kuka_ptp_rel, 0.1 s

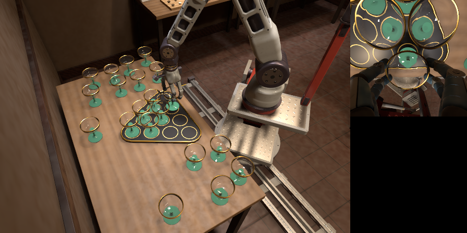R joints 78 25 129 0 27 51, 382 -409 118, 0 0 -100, -62 -78 0, 71, tips 19 -46 146, 18 41 147, -18 41 146, -18 -45 146. Torso joints 380. Base. Camera 1179 -32 927, -61 -28 -75, -39 92 -2

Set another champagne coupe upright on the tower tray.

PTP_REL {A1 -0.05, A2 0.14, A3 0.00, A4 0.01, A5 -0.15, A6 0.04}
GRIP(56.2)
